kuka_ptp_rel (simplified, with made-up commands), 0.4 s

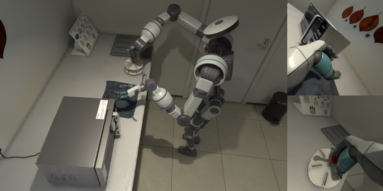R joints 122 15 -114 94 78 -93 129, 729 8 140, 0 0 -100, 62 -79 0, 31, tips 20 29 153, 34 82 155, 8 81 154. L joints 22 12 16 131 -19 -69 101, 648 481 191, 97 0 -26, 0 -100 0, 56, tips 21 -20 153, 34 -96 154, 9 -96 154. Torso joints 538. Base. Camera 40 1543 1439, 24 -64 -73, -93 -37 2

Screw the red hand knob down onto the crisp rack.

R: PTP_REL {A1 1.26, A2 7.49, A3 -0.86, A4 8.46, A5 -10.63, A6 17.17, A7 -24.59}
R: GRIP(40.7)
R: SET_thumb({thumb_x 0.3, thumb_y -6.2, thumb_z 0.1})
R: SET_index({index_x 0.3, index_y 6.8, index_z 0.0})
R: SET_middle({middle_x -0.1, middle_y 7.8, middle_z 0.2})
L: PTP_REL {A1 0.01, A2 -0.04, A3 -0.08, A4 0.03, A5 -0.10, A6 -0.03, A7 -0.01}
L: GRIP(56.1)
